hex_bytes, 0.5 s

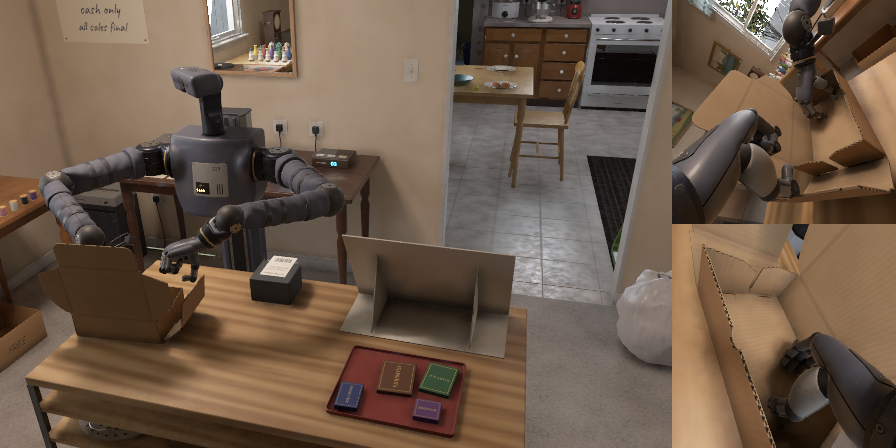R -627 928 1392, 0 100 0, 50 0 -87, 47, tips 14 14 124, 20 76 125, 4 76 125, -13 77 121, -28 80 110. L -439 796 1342, -28 93 -25, 95 30 6, 7, tips 16 -21 106, 21 -42 64, 7 -44 74, -10 -40 66, -21 -39 60. Base. Camera 945, -1 43 90, 100 3 0

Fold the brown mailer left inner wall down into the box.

800800800800800800AA7800800800800800800800800800800800800800800800746D4B866C078BC934EF2800800800800800800800800800800800800800800800800800800
